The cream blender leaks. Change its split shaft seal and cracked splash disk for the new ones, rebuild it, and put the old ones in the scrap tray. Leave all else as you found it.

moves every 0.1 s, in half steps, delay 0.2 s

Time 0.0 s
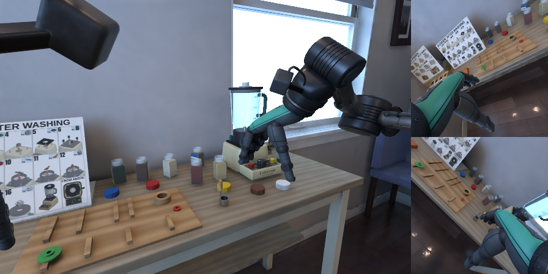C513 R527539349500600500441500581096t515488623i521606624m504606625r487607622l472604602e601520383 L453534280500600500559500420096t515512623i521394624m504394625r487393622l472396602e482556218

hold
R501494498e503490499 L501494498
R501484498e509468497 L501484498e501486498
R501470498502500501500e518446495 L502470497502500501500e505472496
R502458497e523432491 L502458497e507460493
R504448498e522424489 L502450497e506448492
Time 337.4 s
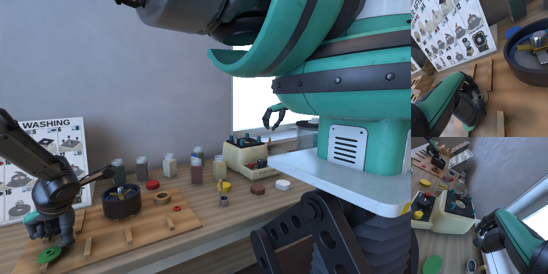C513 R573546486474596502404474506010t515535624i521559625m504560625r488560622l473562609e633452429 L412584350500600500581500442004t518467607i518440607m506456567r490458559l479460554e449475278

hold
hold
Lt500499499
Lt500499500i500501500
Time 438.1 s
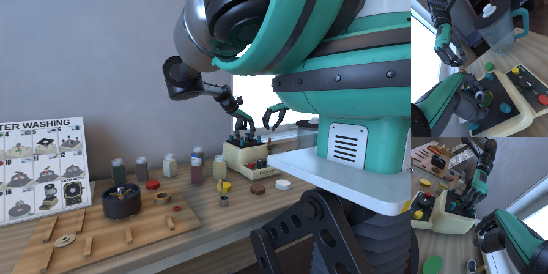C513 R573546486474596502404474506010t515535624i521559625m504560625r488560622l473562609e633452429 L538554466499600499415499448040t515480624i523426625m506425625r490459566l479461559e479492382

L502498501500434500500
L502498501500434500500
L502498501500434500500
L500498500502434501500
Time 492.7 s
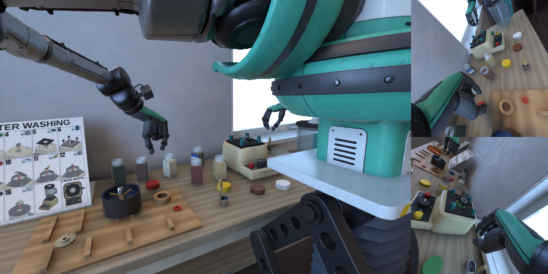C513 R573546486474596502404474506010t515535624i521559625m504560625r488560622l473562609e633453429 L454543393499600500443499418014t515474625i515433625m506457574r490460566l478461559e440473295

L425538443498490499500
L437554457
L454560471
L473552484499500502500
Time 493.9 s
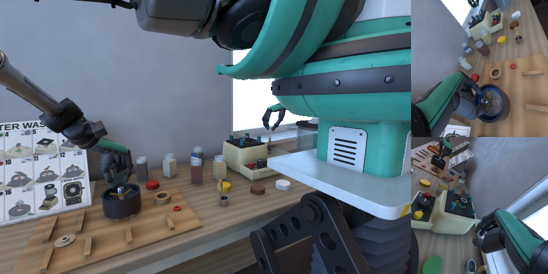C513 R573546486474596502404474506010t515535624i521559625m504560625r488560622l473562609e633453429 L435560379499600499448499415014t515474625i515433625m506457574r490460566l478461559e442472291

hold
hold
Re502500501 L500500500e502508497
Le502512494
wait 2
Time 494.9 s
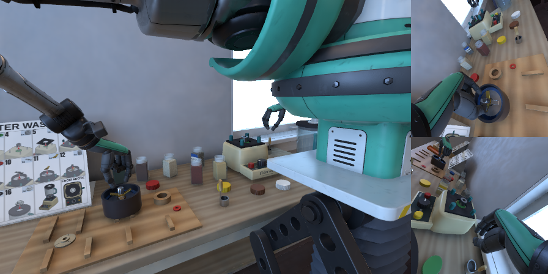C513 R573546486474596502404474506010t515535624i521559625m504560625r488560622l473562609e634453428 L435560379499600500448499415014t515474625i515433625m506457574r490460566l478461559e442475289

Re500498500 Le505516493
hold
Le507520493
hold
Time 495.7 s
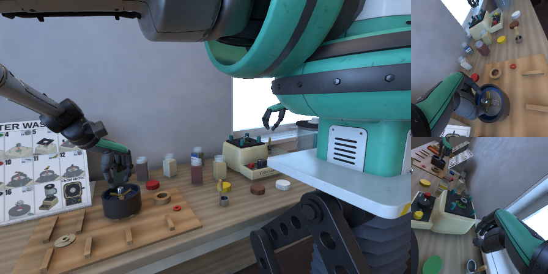C513 R573546486474596502404474506010t515535624i521559625m504560625r488560622l473562609e634453428 L435560379499600499448499414014t515474625i515433625m506457574r490460566l478461559e444480287

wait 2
L500500500
L500502500
L500504500e498492503
L500504500e495488507
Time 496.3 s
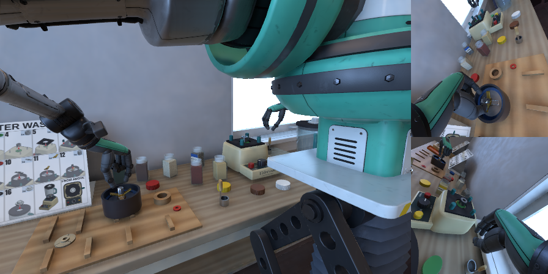C513 R573546486474596502404474506010t515535624i521559625m504560625r488560622l473562609e634453428 L435560379499600499448499415014t515474625i515433625m506457574r490460566l478461559e444482287

L498506499e495488507
L497508501e495492507
L499506502e495494507
L500506500e497494505
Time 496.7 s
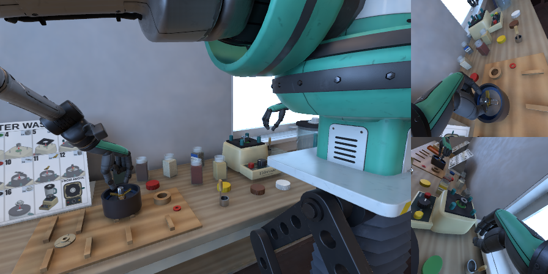C513 R573546486474596502404474506010t515535624i521559625m504560625r488560622l473562609e634453429 L434562379499600499448499414014t515474625i515433625m506457574r490460566l478461559e443480288

L501508498e497494505
L500508500
L502510501
L500508500
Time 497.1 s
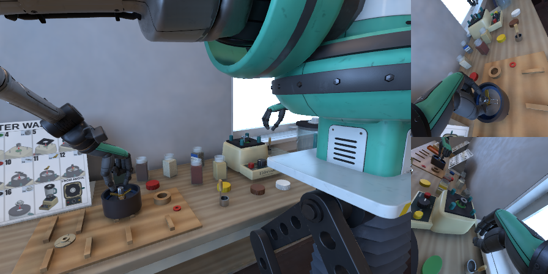C513 R573546486474596502404474506010t515535624i521559625m504560625r488560622l473562609e634453429 L434563379499600499448499415014t515474625i515433625m506457574r490460566l478461559e443479289

L500508500
L500508500
hold
Le498492503
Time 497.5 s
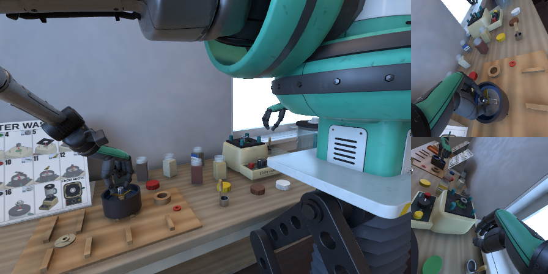C513 R573546486474596502404474506010t515535624i521559625m504560625r488560622l473562609e634453428 L435565379499600499448499415014t515474625i515433625m506457574r490460566l478461559e442478290

hold
hold
hold
hold
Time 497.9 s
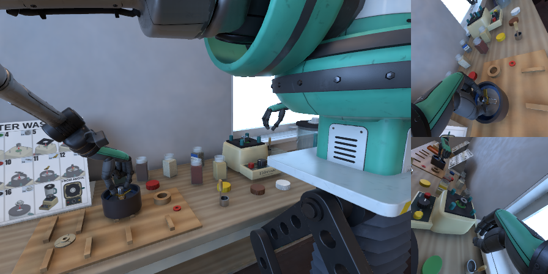C513 R573546486474596502404474506010t515535624i521559625m504560625r488560622l473562609e634453429 L435565379499600499448499415014t515474625i515433625m506457574r490460566l478461559e442477291

L498500499t500498500
L498502499t500496499i500502499
Lt501485496i502513496m500500498r500500498l501499499
L501502498t502475491i503523492m500500497r500500497l501499497
Lt504468485i506530486m500500497r500500497
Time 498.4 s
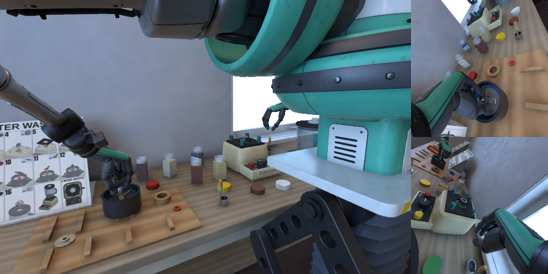C513 R573546486474596502404474506010t515535624i521559625m504560625r488560622l473562609e634453429 L434566379499600499448499414006t515468623i516438624m506457574r490460565l479461559e442477291

Lt503477491i504522491m500500497r500500497l500500497
Lt503479492i504520492m500500497r500500497
Lt502482493i503518493m500500497r500500497l500500498
Lt501487495i501514495m500500497r500500497l501499498
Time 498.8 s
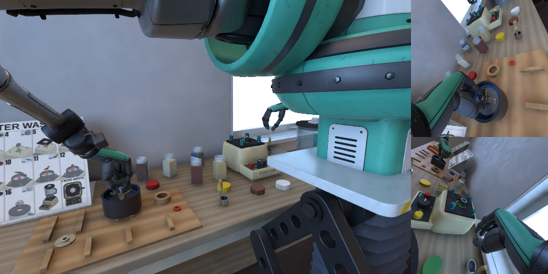C513 R573546486474596502404474506010t515535624i521559625m504560625r488560622l473562609e634453429 L434566379499600499448499415001t516465623i517440624m506457570r490460561l479461555e442477291

Lt501491497i500510497m500500497l501499498
Lt501489496i502512496m500500497r500499497l500499498
Lt502487496i503514495m500500497
Lt502485495i503516494l500499498
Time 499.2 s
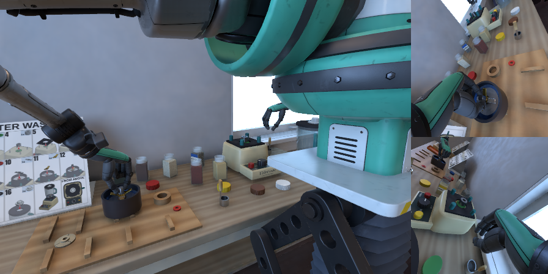C513 R573546486474596502404474506010t515535624i521559625m504560625r488560622l473562609e634453429 L435566379499600499448499415002t515465623i516439624m506456566r490460558l479459553e442477291

Lm500499498r499499499l500499499
hold
Lm500499499r500498499
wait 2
L500502500
L500504500
L500506500
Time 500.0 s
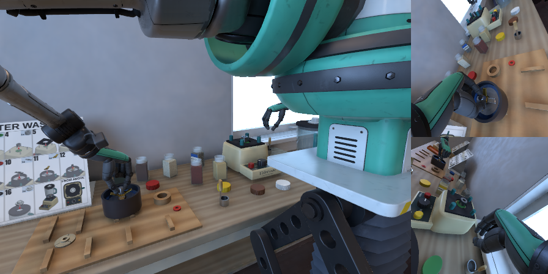C513 R573546486474596502404474506010t515535624i521559625m504560625r488560622l473562609e634453429 L434566379499600499448499415003t515465623i516440624m506455563r490457556l478458551e442477291

hold
L498504499500496500500
L498504499500494500500
L500504500500488500500
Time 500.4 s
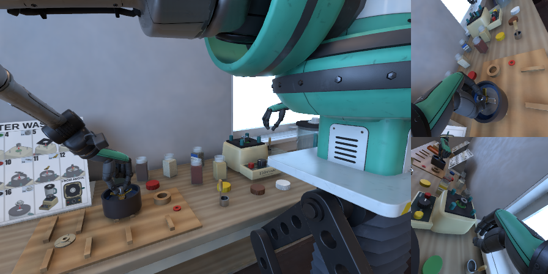C513 R573546486474596502404474506010t515535624i521559625m504560625r488560622l473562609e634453429 L434566379499600499449499414002t515465623i517440624m506455563r490457556l478458551e442477291

L500504500500482500500
L498504499500478500500
L498506499500478500500
L498504499500476500500
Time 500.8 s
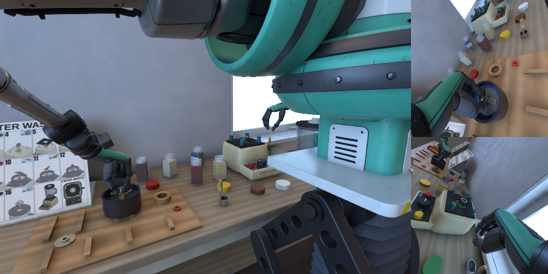C513 R573546486474596502404474506010t515535624i521559625m504560625r488560622l473562609e634453429 L434566379499600500458499409002t515465623i517440624m506455563r490457556l478458551e443478288

L498504499500476500500
L499506497500476500500
L498506499500478500500
L498504499500476500500
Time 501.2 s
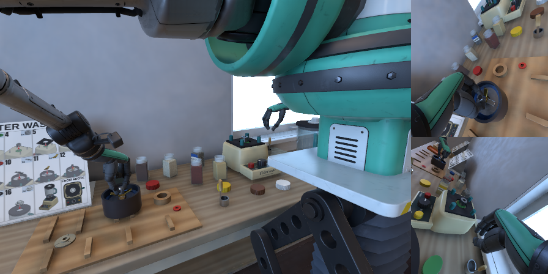C513 R573546486474596502404474506010t515535624i521559625m504560625r488560622l473562609e634453429 L435566379499600500475500403002t515465623i517440624m506455563r490457556l478458551e444479286

L498504499500476500500
L498506499500476500500t504484495i502515495
L498506499500478500500
L498504499500478500500
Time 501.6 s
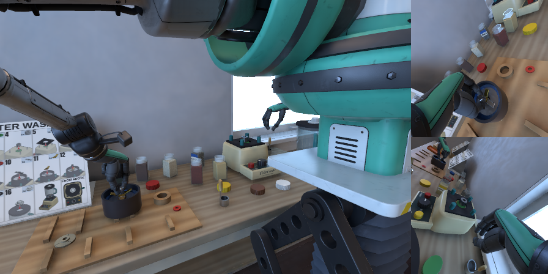C513 R573546486474596502404474506010t515535624i521559625m504560625r488560622l473562609e634453429 L435566379499600500491500400002t516465623i517441624m506455563r490457556l478458551e445478283

L501506498500476500500
L501506498500476500500
L501506498498476499500
L498506499498478499500
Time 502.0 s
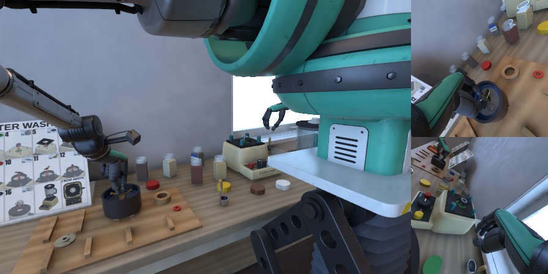C513 R573546486474596502404474506010t515535624i521559625m504560625r488560622l473562609e634453429 L435566379499600500505500400002t516465623i517441624m506455563r490457556l478458551e446478282

L498504499500478500500
L499506497500478500500
L501506498500478500500
L500504500500482500500
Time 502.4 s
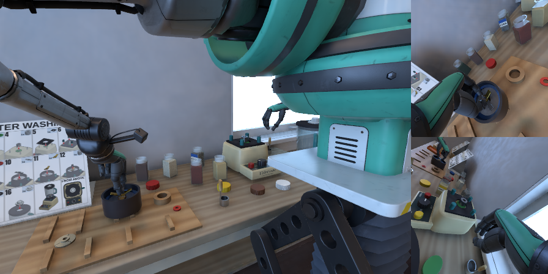C513 R573546486474596502404474506010t515535624i521559625m504560625r488560622l473562609e634453429 L435566379500600500520500402002t516465623i517441624m506455563r490457556l478458551e447479281

L498504499500488500500
L498506499
hold
hold
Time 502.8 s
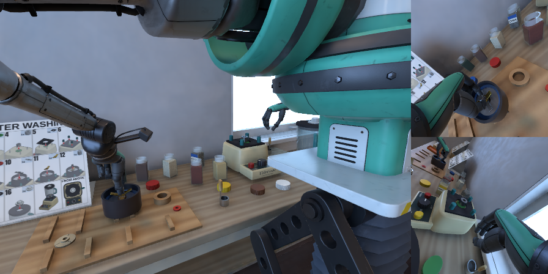C513 R573546486474596502404474506010t515535624i521559625m504560625r488560622l473562609e634453429 L435566379499600500528501404002t516466623i517441624m506455563r490457556l478458551e447480280

L500504500
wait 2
L500504500498498499500
L500504500498492499500
L500502500500484500500
L501502498500476500500
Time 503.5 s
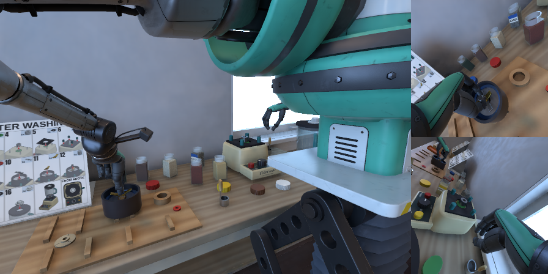C513 R573546486474596502404474506010t515535624i521559625m504560625r488560622l473562609e634453429 L435566379500600500530500405002t516466623i517441624m506455563r490457556l478458551e447480281

L499502497500470500500
L500502500500466500500
L500502500500466500500
L500502500500464500500
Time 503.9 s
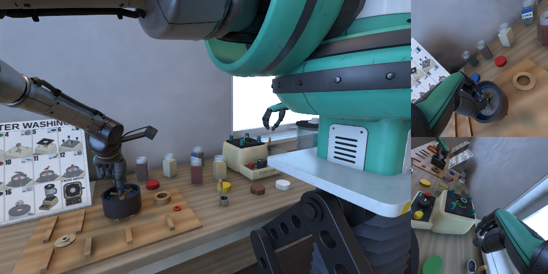C513 R573546486474596502404474506010t515535624i521559625m504560625r488560622l473562609e634453429 L435566379500600500547500412002t516465623i517441624m506455563r490457556l478458551e447481281

L500502500500464500500
L500502500499464502500
L500502500499466502500
L498502499500464500500
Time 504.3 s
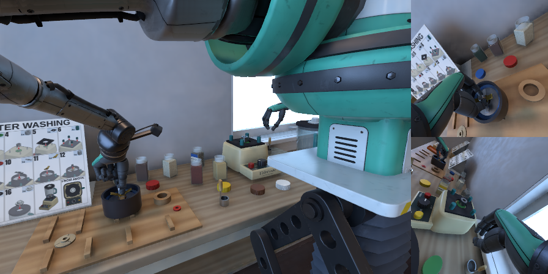C513 R573546486474596502404474506010t515535624i521559625m504560625r488560622l473562609e634453429 L435566379500600500567500426002t516465623i517441624m506455563r490457556l478458551e446481284

L498504499500464500500
L500502500500464500500
L500502500498466499500
L500502500498466499500
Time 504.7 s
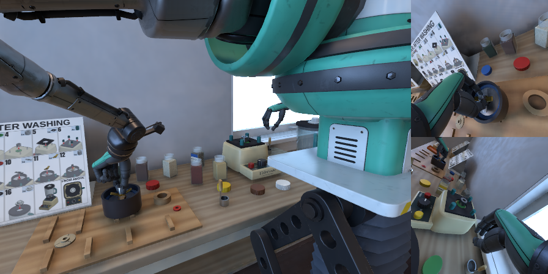C513 R573546486474596502404474506010t515535624i521559625m504560625r488560622l473562609e634453429 L435566379499600500583501445002t517465623i517441624m506455563r490457556l478458551e442478291

L498502499500464500500
L498502499499464502500
L500502500499466502500t501484494
L500502500500468500500
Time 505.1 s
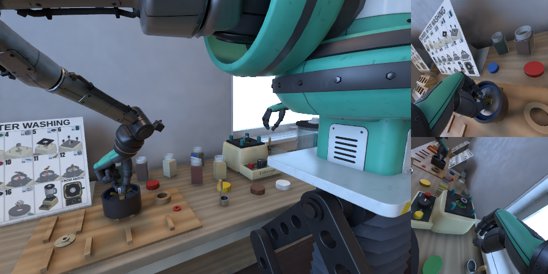C513 R573546486474596502404474506010t515535624i521559625m504560625r488560622l473562609e634453429 L435566379500600500594501466002t517465623i517441624m506455563r490457556l478458551e439474300

L498502499500472500500
L498502499498480499500
L498502499498488499500
hold
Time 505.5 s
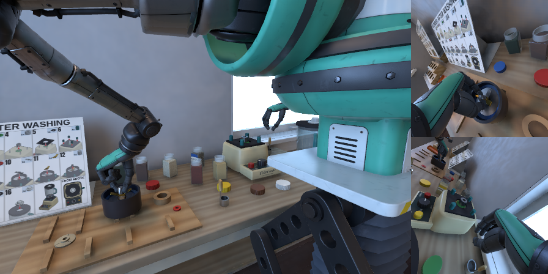C513 R573546486474596502404474506010t515535624i521559625m504560625r488560622l473562609e634453429 L435566380499600500599501485002t516465623i517441624m506455563r490457556l478458551e437472307

L500502500500498500500
hold
hold
L500500500t502489497i501512496
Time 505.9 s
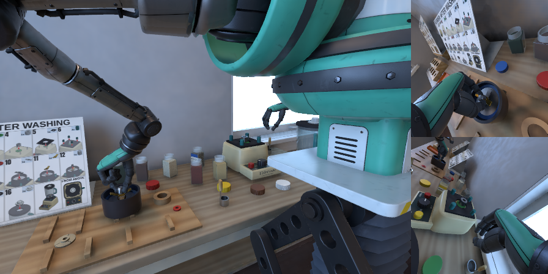C513 R573546486474596502404474506010t515535624i521559625m504560625r488560622l473562609e634453429 L435566380499600500599501487002t515465623i517441624m506455563r490457556l478458551e437472308

Lt501496499i501504499
Lt500501500i500499500
Lt500501500
Lt500501500i500498500
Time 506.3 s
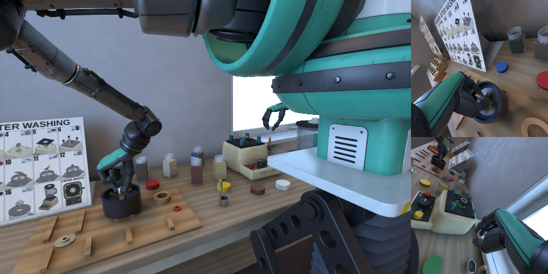C513 R573546486474596502404474506010t515535624i521559625m504560625r488560622l473562609e634453429 L435566380499600500599501487005t515467624i516439625m506455563r490457556l478458551e437472308

Lt500501500
Lt500501500
Li500499500
hold
L500500500500506500500
L500500500500516500500
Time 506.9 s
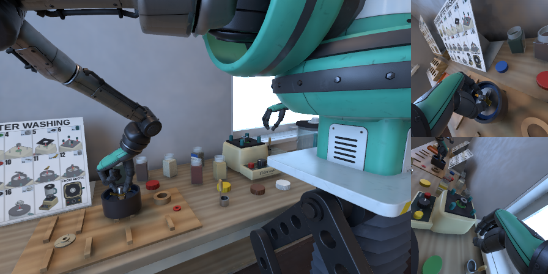C513 R573546486474596502404474506010t515535624i521559625m504560625r488560622l473562609e634453429 L435566380500600500599500487007t515468624i517437624m506455563r490457556l478458551e437472308

L500500500500530500500
L500500500500542500500
L501500498500550500500t500502500m500501503r500501502l500501501
L499498497500554500500t500504501i499498501m500501507r500503503l500500503e520518432
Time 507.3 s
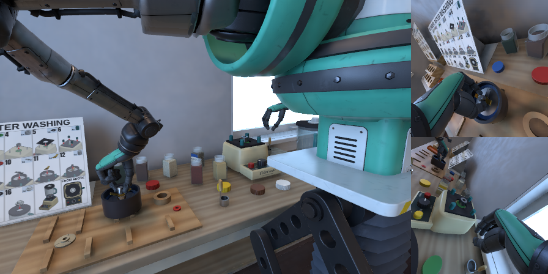C513 R573546486474596502404474506010t515535624i521559625m504560625r488560622l473562609e634453429 L435567380500600500595500469007t515468624i516437624m506455563r490457556l478458551e438474301

L498498499500554500500m500502507r500502506l500501503e520512439
L498498499500554500500i499498501m500502504r500501504l501502506e517502451
Re498502499 L498500499500554500500t500501500m500501503e514492461
L498500499501554498500t500501500r500500502l500500503e512488469
